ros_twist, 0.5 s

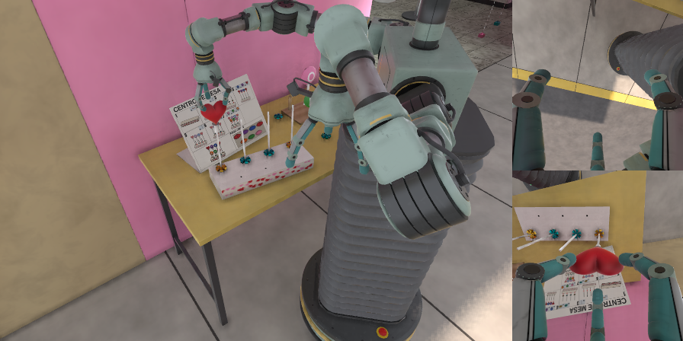R 638 -108 375, -1 -2 -100, 100 9 -1, 72, tips 0 -44 147, 38 22 147, -39 22 147. L 242 340 544, 0 0 -100, 0 -100 0, 142, tips 0 82 147, 71 -41 147, -71 -41 147. Base. Camera 267 906 988, 16 -73 -66, -98 -18 -4

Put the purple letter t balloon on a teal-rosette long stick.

right_twist: {linear: {x: 0.000, y: -0.001, z: 0.023}, angular: {x: 0.00, y: 0.00, z: 0.00}}
right_gripper: {position: 0.073}
right_thumb: {thumb_x: 0.000, thumb_y: 0.000, thumb_z: 0.000}
right_index: {index_x: 0.000, index_y: 0.000, index_z: 0.000}
right_middle: {middle_x: 0.000, middle_y: 0.000, middle_z: 0.000}
left_twist: {linear: {x: 0.000, y: 0.000, z: 0.000}, angular: {x: 0.00, y: 0.00, z: 0.00}}
left_gripper: {position: 0.142}
left_thumb: {thumb_x: 0.000, thumb_y: 0.000, thumb_z: 0.000}
left_index: {index_x: 0.000, index_y: 0.000, index_z: 0.000}
left_middle: {middle_x: 0.000, middle_y: 0.000, middle_z: 0.000}
cmd_vel: {linear: {x: 0.000, y: 0.000}, angular: {z: 0.000}}
